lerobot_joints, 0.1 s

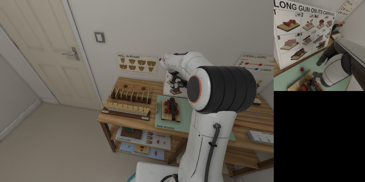R joints -6 21 95 -60 67 73, 684 -51 967, 0 1 -100, 44 -90 -1, 12, tips 22 42 176, 22 88 178, 9 62 105, -14 57 94, -30 55 85. Torso joints 467. Base. Camera 23 167 1538, 71 9 -70, 13 -99 0
{"j1.pos": -6.0, "j2.pos": 20.8, "j3.pos": 95.2, "j4.pos": -60.1, "j5.pos": 67.4, "j6.pos": 72.8, "grip.pos": 9, "thumb_x.pos": 21.8, "thumb_y.pos": 42.0, "thumb_z.pos": 176.5, "index_x.pos": 22.2, "index_y.pos": 88.2, "index_z.pos": 178.2, "middle_x.pos": 9.1, "middle_y.pos": 61.9, "middle_z.pos": 105.0, "ring_x.pos": -13.8, "ring_y.pos": 56.9, "ring_z.pos": 94.1, "little_x.pos": -29.9, "little_y.pos": 55.4, "little_z.pos": 84.8, "t1.pos": 467.3, "forward.pos": 0.0, "left.pos": 0.0, "turn_left.pos": 0.0}

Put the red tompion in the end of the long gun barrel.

{"j1.pos": -6.7, "j2.pos": 28.7, "j3.pos": 92.5, "j4.pos": -62.8, "j5.pos": 68.5, "j6.pos": 83.3, "grip.pos": 8, "thumb_x.pos": 20.7, "thumb_y.pos": 44.0, "thumb_z.pos": 176.5, "index_x.pos": 21.8, "index_y.pos": 88.8, "index_z.pos": 178.3, "middle_x.pos": 9.0, "middle_y.pos": 61.5, "middle_z.pos": 105.7, "ring_x.pos": -13.8, "ring_y.pos": 57.0, "ring_z.pos": 94.5, "little_x.pos": -29.6, "little_y.pos": 55.5, "little_z.pos": 85.2, "t1.pos": 467.3, "forward.pos": -0.1, "left.pos": 0.0, "turn_left.pos": 0.0}
